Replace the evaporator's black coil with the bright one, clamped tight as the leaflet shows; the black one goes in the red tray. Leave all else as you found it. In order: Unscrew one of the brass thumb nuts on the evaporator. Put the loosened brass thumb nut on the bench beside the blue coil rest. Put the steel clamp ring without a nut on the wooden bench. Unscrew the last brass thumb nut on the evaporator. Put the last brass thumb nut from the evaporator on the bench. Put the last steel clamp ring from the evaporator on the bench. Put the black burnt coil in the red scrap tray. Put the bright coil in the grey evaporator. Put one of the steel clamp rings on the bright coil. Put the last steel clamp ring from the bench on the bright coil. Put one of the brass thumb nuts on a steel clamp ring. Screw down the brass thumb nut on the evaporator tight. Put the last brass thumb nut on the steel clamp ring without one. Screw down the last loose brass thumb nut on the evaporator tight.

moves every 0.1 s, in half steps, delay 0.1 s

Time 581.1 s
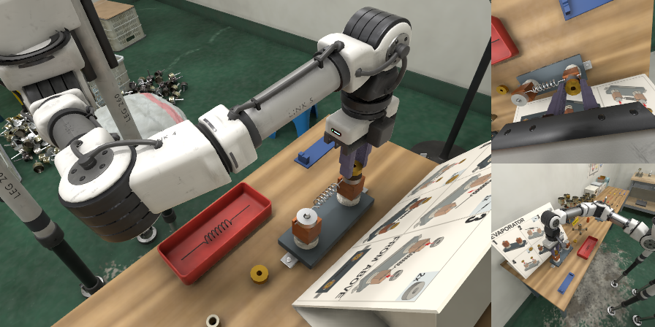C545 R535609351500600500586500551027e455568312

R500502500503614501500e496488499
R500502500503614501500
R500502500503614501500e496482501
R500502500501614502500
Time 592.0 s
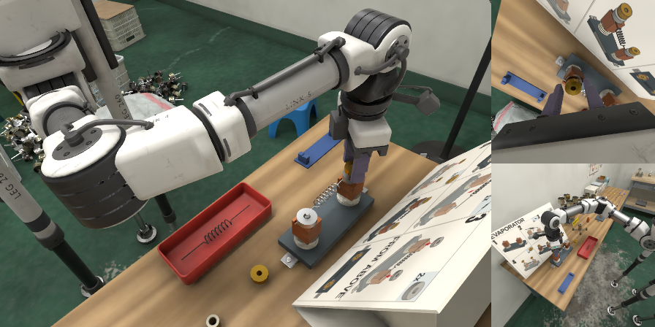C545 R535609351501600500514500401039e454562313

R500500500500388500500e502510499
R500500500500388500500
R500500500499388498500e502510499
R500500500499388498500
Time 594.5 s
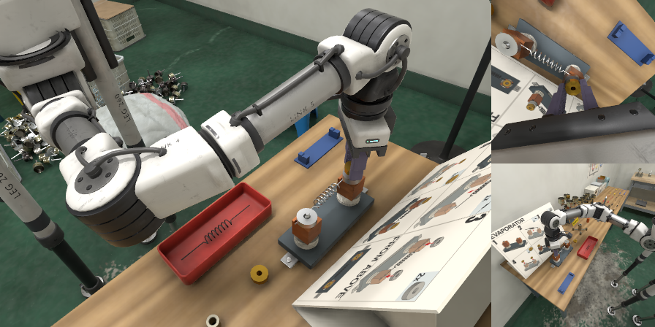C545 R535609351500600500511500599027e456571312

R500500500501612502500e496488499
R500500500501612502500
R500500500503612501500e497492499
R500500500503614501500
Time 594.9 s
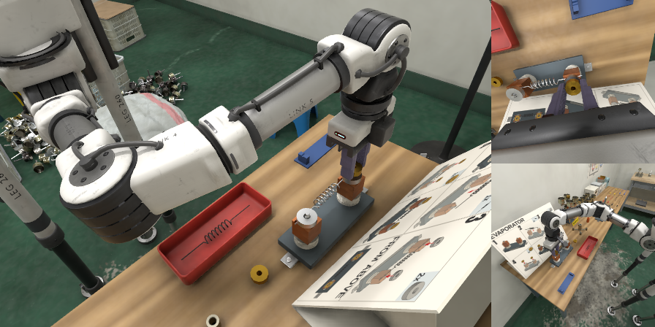C545 R535610351500600500578500562027e455568312

R500500500501614502500e498488501
R500500500501612502500
R500500500503612501500e498488501
R500500500503612501500
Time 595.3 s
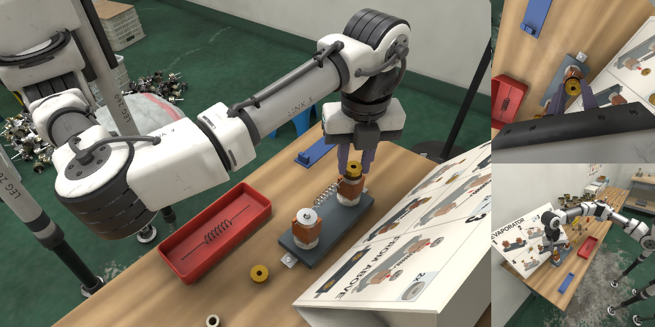C545 R535610351501600500599499486027e455567312

R500500500501612502500e496484501
R500500500501612502500
R498500501503612501500e496482501
R498500501503612501500
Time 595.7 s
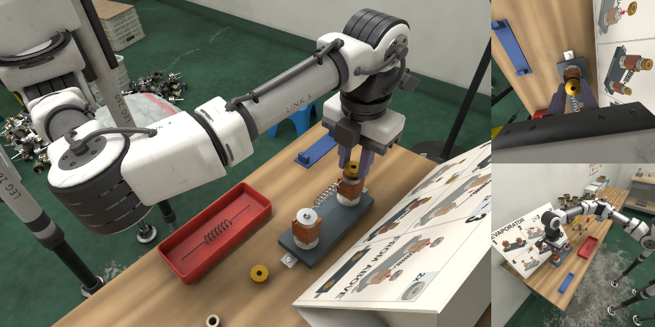C545 R535610351501600500559499419027e454564313

R498500501503612503500
R498500501503614503500e499486503
R498500501503614501500
R498500501503612501500e494480502
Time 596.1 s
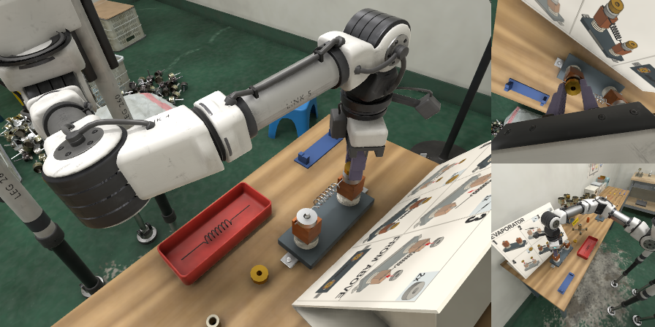C545 R535610351500600499473499404027e454560313

R498500501503612501500
R498500501503612501500e494482502
R499500503503612501500
R499500503503612501500e495480504
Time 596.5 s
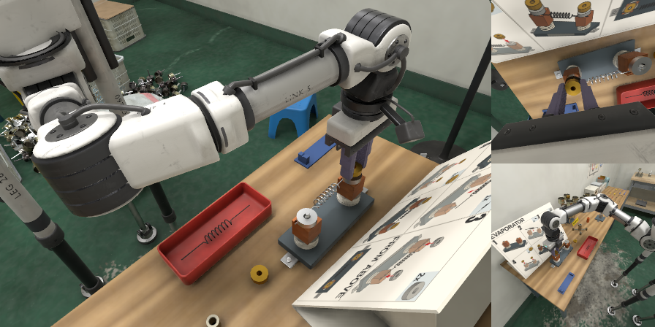C545 R535610351500600499412500452027e453556314

R501500502503612501500
R501500502502612499500e493476504
R501500502502612499500
R501500502503606501514e495478506
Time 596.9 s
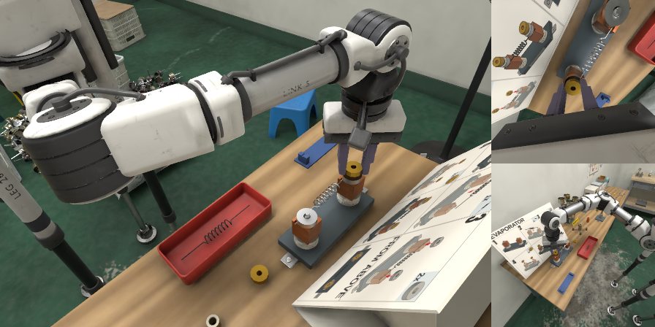C545 R535610351500600500405500530027e452551315

R501500502502568499512
R501500502500518500500
R500500500500458500500
R500500500500414500500e500518494
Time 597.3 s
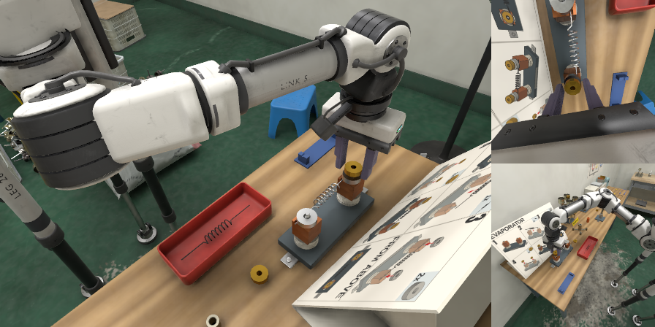C545 R535610351500600500423500564039e452550316

R499500498499392498500
R500500500499388498500e502522493
R499500498500388500500
R500500500500388500500e505520496
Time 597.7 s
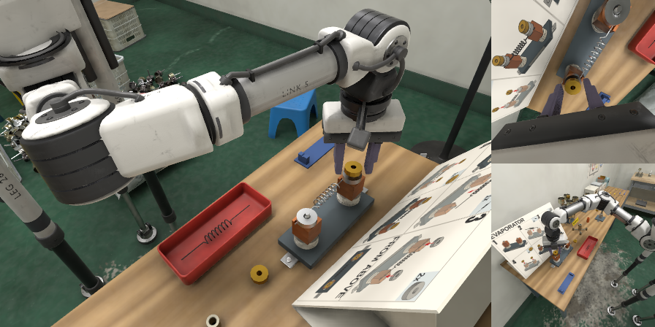C545 R535610351501600500400501500039e452554314

R500502500499388498500
R500500500497388499500e503518497
R500500500497388499500
R500500500499388498500e504514499
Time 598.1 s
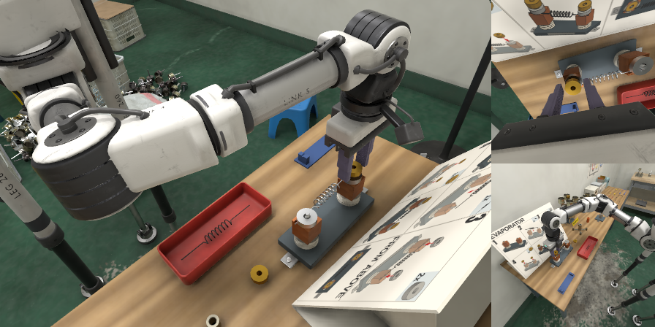C545 R535610351500600500430501428039e453559313

R500502500500388500500
R499500498498388501500e502510499
R500498500497388499500
R500500500499388498500e501514497
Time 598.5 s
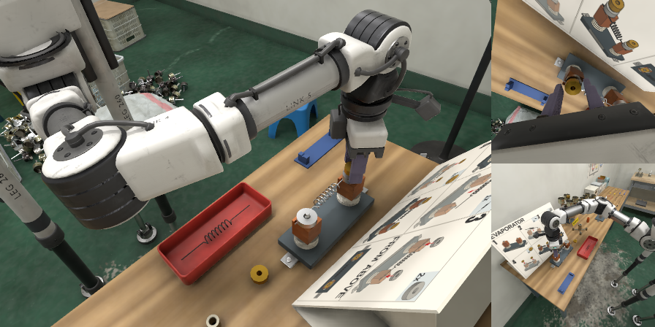C545 R535610351500600500503500400039e454562313

R501502502500388500500
R500500500499388498500e504514499
R500500500499388498500
R499500498499388498500e502508499
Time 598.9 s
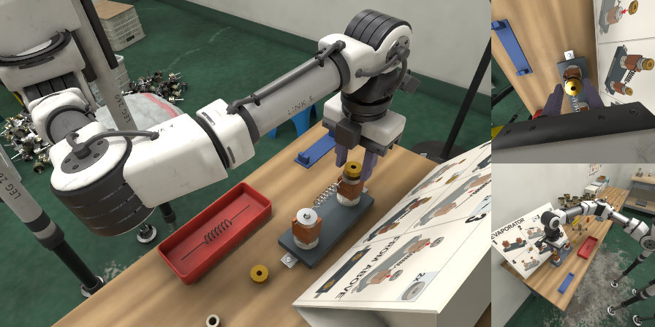C545 R535610351500600501580500440039e455566312

R500500500497388499500
R500500500497388499500e503504501
R501500502499388498500
R500500500500388500500
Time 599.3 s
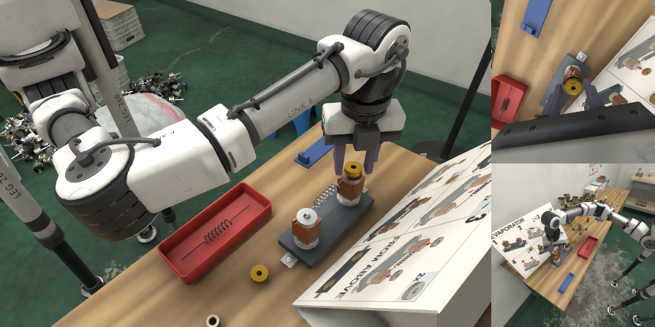C545 R535610351500600500600500506039e455567312

R500500500499388498500e502510499
R500500500499388498500
R499500498499388498500e500502500
R500502500497388499500
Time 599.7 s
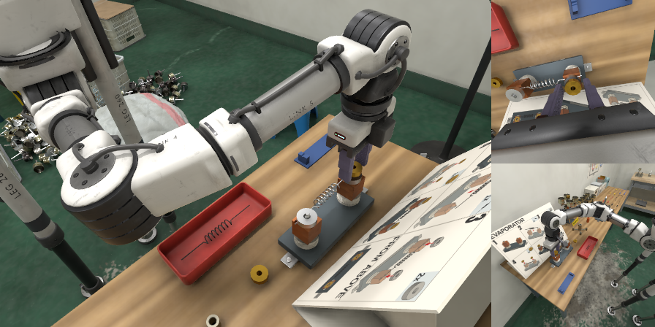C545 R535610351500600501557499582039e456570312

R500500500497388499500
R500500500499394498479e502508499
R499500498500432500500
hold
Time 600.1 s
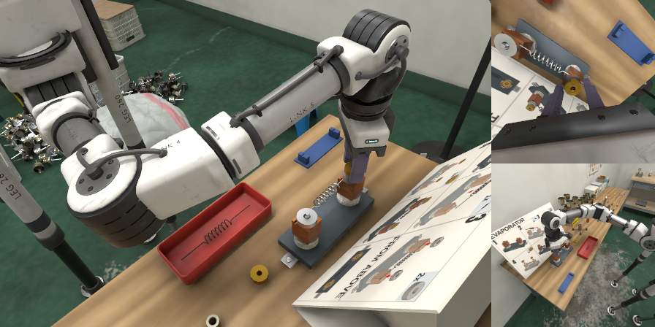C545 R535610351500600500492500600039e456571312

hold
hold
hold
hold
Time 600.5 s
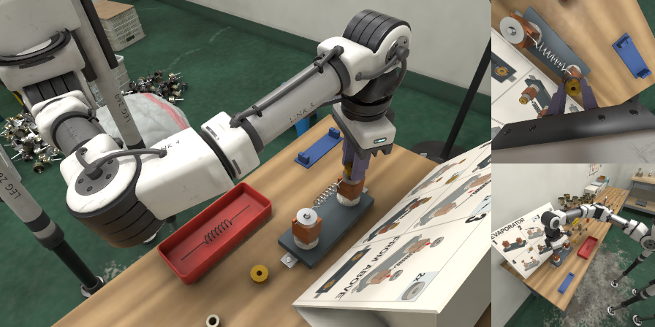C545 R535610351500600500481500598027e456571312

hold
R500500500500544500500
R500500500500590500500e497496499
R500500500501612502500e498488501
R500500500501612502500
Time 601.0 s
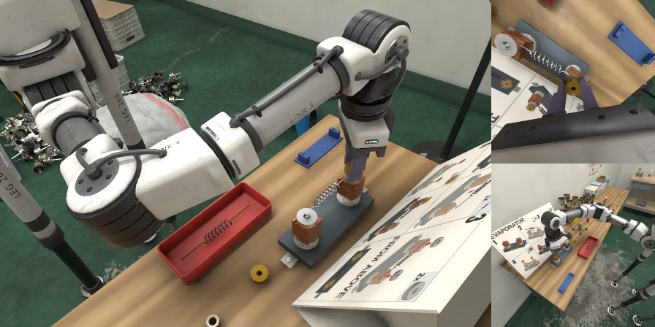C545 R535610351500600500511500599027e456571312

R500500500503612501500e497494499
R500500500503612501500
R500500500503612501500e498486501
R500500500503612501500
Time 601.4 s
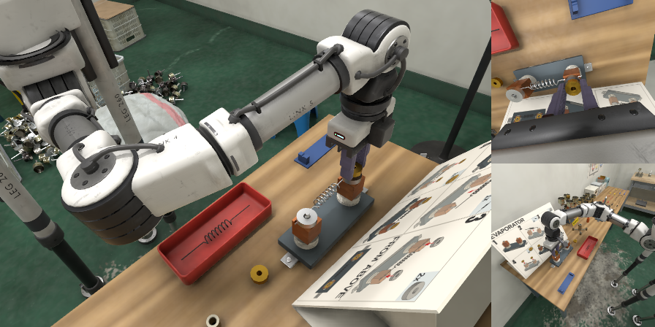C545 R535610351500600500579500561027e455569312

R499500498501612502500
R499500498501614502500e498488501
R499500498501614502500
R499500498503612501500e498486501
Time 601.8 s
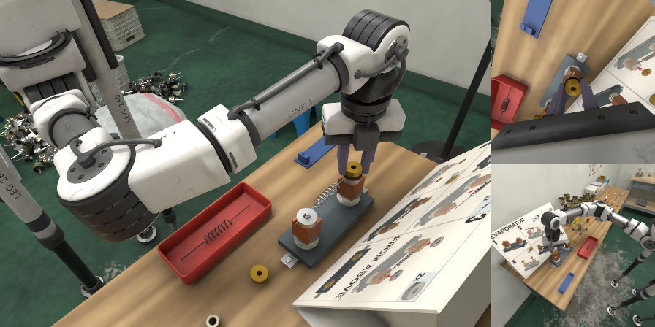C545 R535610351501600500599499486027e455567312

R499500498503612501500
R497500499501612502500e498488501
R498500501501612504500e499484503
R498500501503612503500
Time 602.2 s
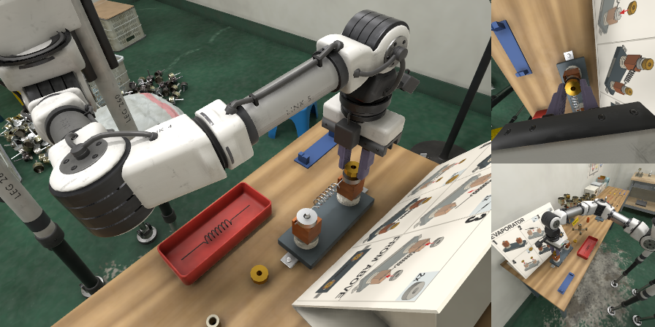C545 R535610351501600500550499414027e454564312

R498500501503612503500e499486503
R498500501503612501500
R498500501503612501500e496484501
R498500501503612501500
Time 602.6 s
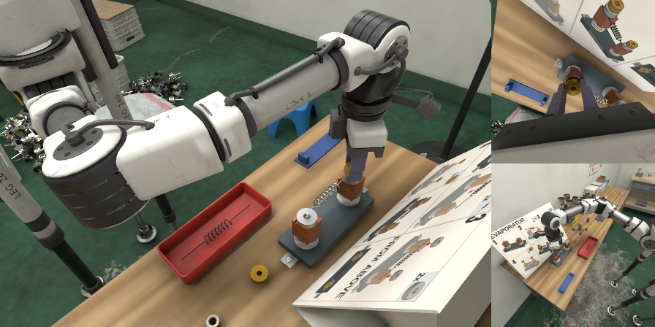C545 R535610351501600499483500402027e454561313

R498500501503614501500e497480503
R498500501503614501500
R499500503504612501500e497482503
R499500503504612501500
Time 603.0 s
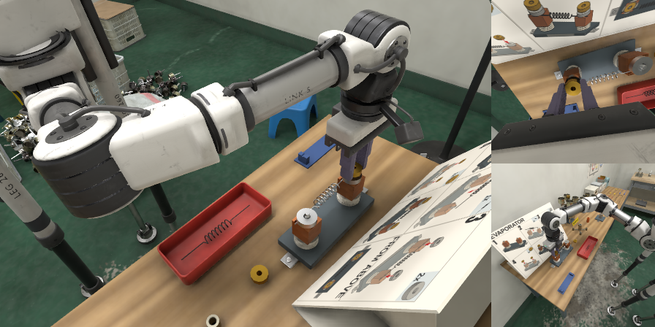C545 R535610351500600499417500445027e453558313

R499500503503612501500e497480505
R499500503503612501500
R501500502503612501500e496474508
R501500502503604501515
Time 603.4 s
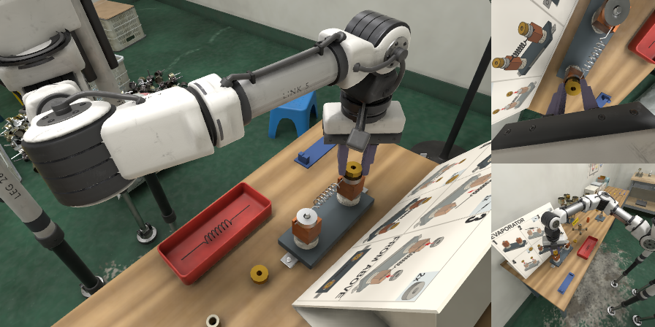C545 R535610351500600500405500531027e452552314

R501500502501566502512
R501500502501518502500
R500500500500460500500
R500498500499416498500e500516494
